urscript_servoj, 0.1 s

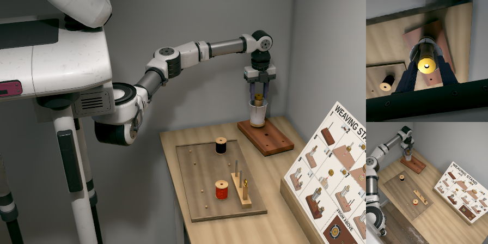R joints -61 97 93 57 83 92 92, 802 353 1000, 0 1 -100, 100 2 0, 40. Torso joints 682. Base. Camera 208 -1185 1857, 16 85 -51, 98 -21 -4
servoj([-1.0630, 1.7014, 1.6170, 1.0028, 1.4419, 1.5988, 1.6095])
rq_move(163)
set_torso([0.682])
set_base([0.000, 0.000, 0.0000])

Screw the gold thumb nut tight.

servoj([-1.0648, 1.7080, 1.6291, 1.0011, 1.4222, 1.5939, 1.1168])
rq_move(160)
